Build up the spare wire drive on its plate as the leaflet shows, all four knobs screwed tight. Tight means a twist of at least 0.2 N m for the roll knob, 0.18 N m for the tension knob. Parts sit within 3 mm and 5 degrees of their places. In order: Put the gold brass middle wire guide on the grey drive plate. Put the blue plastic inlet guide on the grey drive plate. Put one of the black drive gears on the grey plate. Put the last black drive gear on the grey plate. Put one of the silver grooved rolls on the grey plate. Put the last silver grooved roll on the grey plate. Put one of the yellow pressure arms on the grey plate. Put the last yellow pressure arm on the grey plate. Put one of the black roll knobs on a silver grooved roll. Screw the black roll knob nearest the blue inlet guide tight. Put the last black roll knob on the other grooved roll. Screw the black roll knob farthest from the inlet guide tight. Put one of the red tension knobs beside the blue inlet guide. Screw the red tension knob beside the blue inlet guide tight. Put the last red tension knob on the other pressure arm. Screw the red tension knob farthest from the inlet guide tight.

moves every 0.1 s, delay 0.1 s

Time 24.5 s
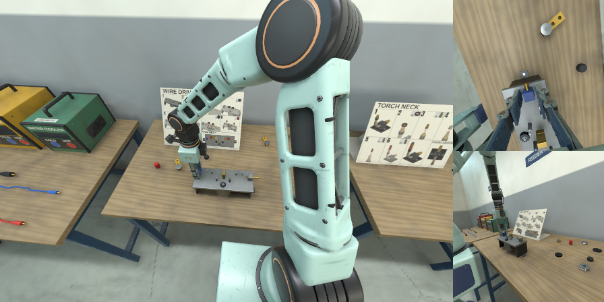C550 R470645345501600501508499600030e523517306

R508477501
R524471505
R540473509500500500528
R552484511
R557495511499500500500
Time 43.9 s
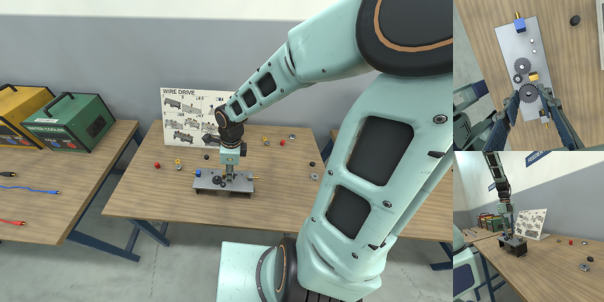C550 R503637338500600500509500600039e539506286

R501505499
R501505500
R500505500
R500505500
R500504500
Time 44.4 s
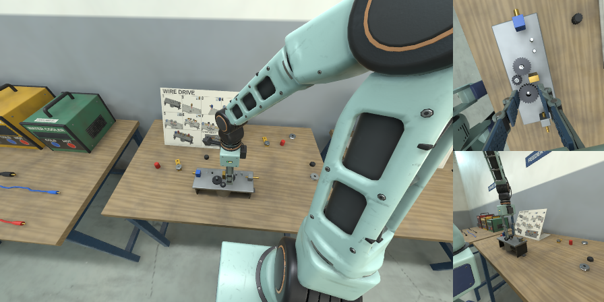C550 R503640338500600500509500600039e539507288

R500503500
R499502500
R499503500
R500504500
R500505500
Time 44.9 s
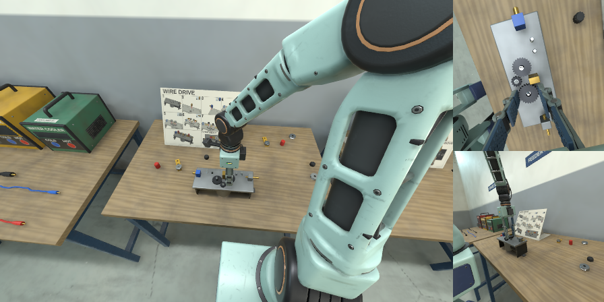C550 R503642338501600500509500600039e539507290

R500506500
R500506500
R500505500
R500505500
R500504500
